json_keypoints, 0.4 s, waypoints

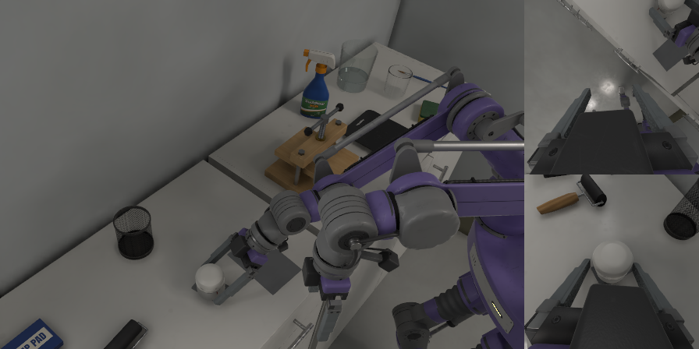R 706 19 26, 65 20 -73, 30 -95 0, 80. L 533 201 215, 0 0 -100, 0 -100 0, 80. Camera 724 610 952, -12 -70 -70, -99 9 8
{"right": {"points": [628.0, -5.0, 113.5, 691.1, 67.1, 25.7, 721.2, -28.1, 25.9]}, "left": {"points": [533.0, 200.6, 335.0, 533.1, 150.6, 215.0, 533.1, 250.6, 215.0]}}

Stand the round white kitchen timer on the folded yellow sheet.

{"right": {"points": [581.3, -19.6, 177.7, 644.6, 52.5, 89.9, 674.6, -42.7, 90.2]}}
